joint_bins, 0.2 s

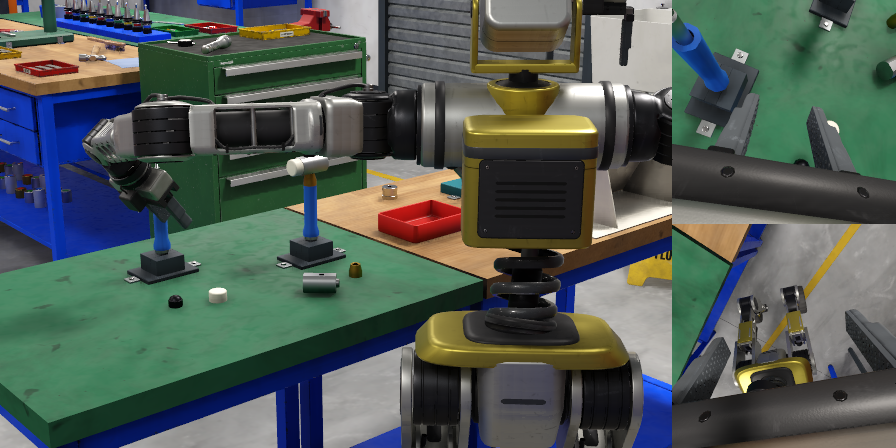R joints 119 35 -71 105 -54 116 -97, 316 -129 413, 0 0 -100, 0 -100 0, 110. L joints 83 115 -98 86 -45 63 -80, 286 578 137, 52 -37 -77, -59 -81 -1, 47. Torso joints 402. Base. Camera -1504 145 689, 95 8 -30, 8 -100 -1

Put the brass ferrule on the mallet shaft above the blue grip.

128 128 128 129 128 128 128 255 123 132 128 169 110 104 154 108 128 128 128 128
